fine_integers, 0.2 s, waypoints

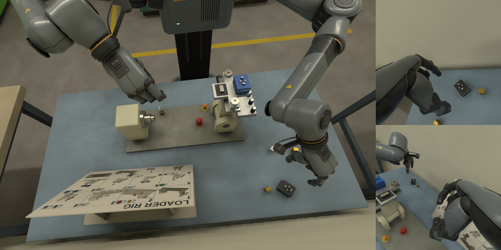R 505 -152 347, -12 35 -93, 94 34 0, 17, tips 17 23 107, 26 69 109, 6 44 75, -13 40 66. L 727 245 173, 0 0 -100, -78 -63 0, 43, tips 16 -6 124, 27 -87 125, 6 -44 75, -13 -40 67. Base. Camera 792 -75 752, -40 -1 -92, 10 99 -5
50535,-15209,34681,-16188,-23014,-3142,1687,1726,2330,10723,2602,6933,10881,560,4402,7497,-1312,4033,6649,72731,24515,17303,-28299,13590,32,4274,1627,-630,12364,2721,-8704,12537,560,-4405,7457,-1312,-4050,6685,0,0,0

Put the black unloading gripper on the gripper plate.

50545,-15220,34673,-16177,-23010,-3146,1647,1732,2345,10730,2569,6888,10875,560,4420,7444,-1318,4032,6659,74441,24962,14683,-29105,11407,-136,4286,1634,-600,12364,2676,-8725,12535,560,-4429,7419,-1334,-4061,6607,-3,0,0
